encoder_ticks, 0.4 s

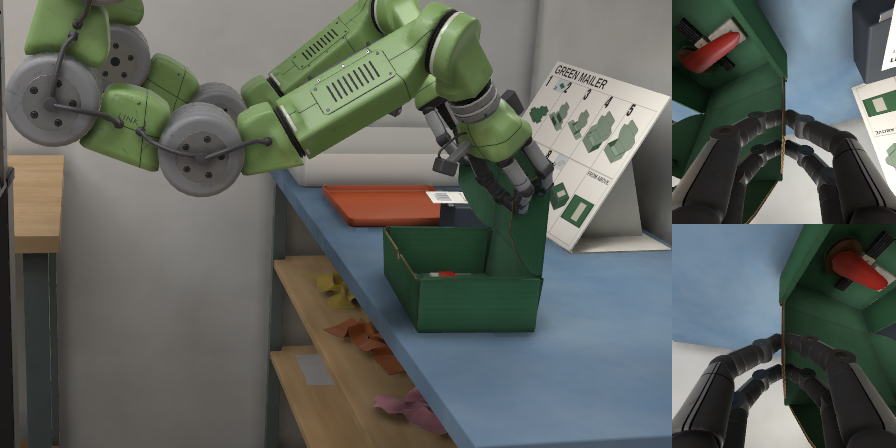R joints -1 -17 76 64 48 -105 -78, 611 -126 190, 55 26 -79, -44 90 -1, 0, tips 18 -6 145, 18 6 145, -18 6 146, -18 -6 145. L joints 2 -1 49 83 157 120 24, 613 139 191, 52 -29 -80, 50 86 1, 0, tips 19 5 145, 18 -7 145, -18 -7 146, -18 5 146. Torso joints 741. Base. Camera 162 -1470 531, 15 95 -27, 99 -14 5
2037,1849,2910,2775,2590,851,1158,0,18,-6,145,18,6,145,-18,6,146,-18,-6,145,2073,2031,2606,2993,3837,3418,2321,0,19,5,145,18,-7,145,-18,-7,146,-18,5,146,741,0,0,2048

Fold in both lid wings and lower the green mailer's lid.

1934,1755,2901,2875,2361,958,1368,0,18,23,125,18,-35,113,-18,-36,113,-18,34,114,1983,1962,2585,3099,3728,3325,2587,0,19,-23,125,18,34,114,-18,34,114,-18,-37,113,741,0,0,2048
